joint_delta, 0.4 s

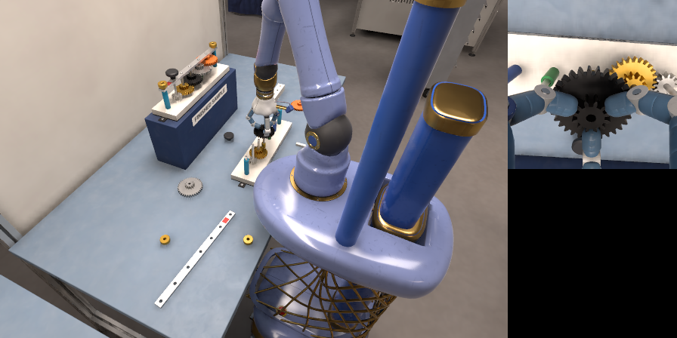R joints 27 25 -12 130 12 24 -116, 331 -216 110, 1 -1 -100, 40 92 -1, 28, tips 0 -23 132, 19 10 132, -19 10 132. Torso joints 590. Base. Camera -44 604 822, 32 -62 -71, -89 -45 0

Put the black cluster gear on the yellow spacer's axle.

R522545525500516453485485t500507496i490493493m511493492 B500500500
